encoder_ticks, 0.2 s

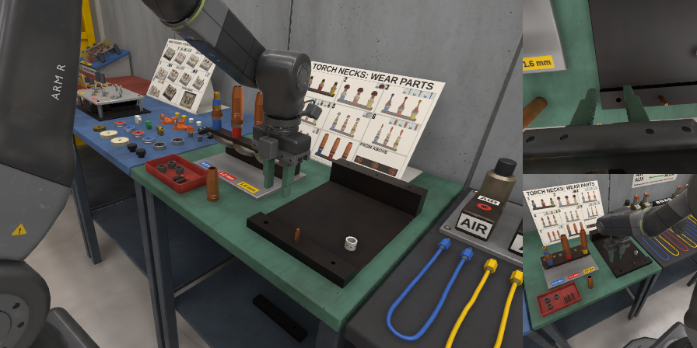R joints -3 33 88 0 58 11, 544 -37 77, 2 0 -100, -13 -99 -1, 37. Torso joints 413. Base. Camera 56 -346 390, 73 52 -45, 60 -80 5
2011,2419,3047,2051,2710,2168,37,413,0,0,2048

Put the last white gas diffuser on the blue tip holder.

2087,2437,3022,2050,2731,2093,37,413,0,0,2048
